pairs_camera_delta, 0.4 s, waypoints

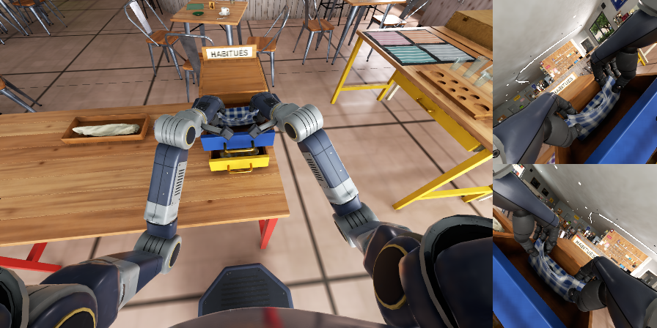R 28 -161 620, -21 15 97, -38 -92 6, 0, tips 15 43 122, 19 59 126, 3 56 126, -13 50 122, -27 52 109. L -89 -151 613, 12 13 98, -21 97 -10, 1, tips 16 -44 122, 21 -59 125, 4 -60 124, -13 -56 121, -28 -58 109. Base. Head -6 54. Camera 662, 0 -58 -81

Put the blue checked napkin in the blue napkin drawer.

R: position x=+0 y=+8 z=-3 rotation rx=-0.3 ry=+0.1 rz=-0.1 thumb thumb_x=+4 thumb_y=+24 thumb_z=-12 index index_x=+1 index_y=-18 index_z=-7 middle middle_x=+1 middle_y=-10 middle_z=-5 ring ring_x=+0 ring_y=+0 ring_z=+0 little little_x=+0 little_y=+1 little_z=+0 | L: position x=+2 y=+9 z=-4 rotation rx=-0.9 ry=+0.0 rz=+0.5 grip=-1 thumb thumb_x=+0 thumb_y=-7 thumb_z=-3 index index_x=-1 index_y=+6 index_z=-2 middle middle_x=+0 middle_y=+1 middle_z=-1 ring ring_x=+0 ring_y=-1 ring_z=+0 little little_x=+0 little_y=+0 little_z=+0 | base forward=+0 left=-1 turn_left=+0.0 | head pan=+0.6 tilt=+0.0
